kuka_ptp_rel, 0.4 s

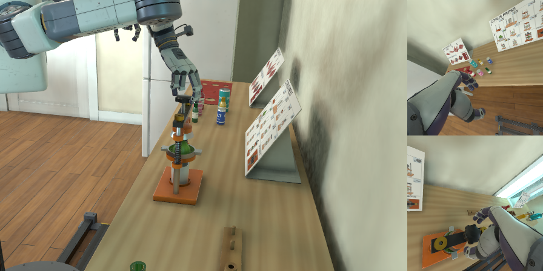R joints 113 40 -114 118 80 -105 145, 486 -234 307, 2 0 -100, 30 -95 0, 68, tips 15 6 124, 24 90 125, 7 88 125, -10 41 60, -22 41 54. L joints 100 81 -82 127 75 -78 47, 471 329 382, 0 0 -100, -100 0 0, 52, tips 15 -13 124, 24 -80 125, 7 -80 125, -10 -40 66, -21 -39 60. Torso joints 764. Base. Camera 34 -1243 636, 43 82 -38, 90 -44 7

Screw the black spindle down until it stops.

R: PTP_REL {A1 3.04, A2 15.62, A3 -2.86, A4 10.69, A5 -16.97, A6 23.45, A7 -43.33}
R: GRIP(68.6)
R: SET_thumb({thumb_x 0.1, thumb_y 1.3, thumb_z 0.5})
R: SET_index({index_x 0.0, index_y -0.9, index_z 0.3})
R: SET_ring({ring_x 0.1, ring_y -0.7, ring_z 3.2})
R: SET_little({little_x 0.1, little_y -0.7, little_z 2.6})
L: PTP_REL {A1 -0.16, A2 0.10, A3 -0.13, A4 -0.07, A5 -0.12, A6 0.27, A7 -0.10}
L: GRIP(52.5)
SET_torso({t1 1.0})
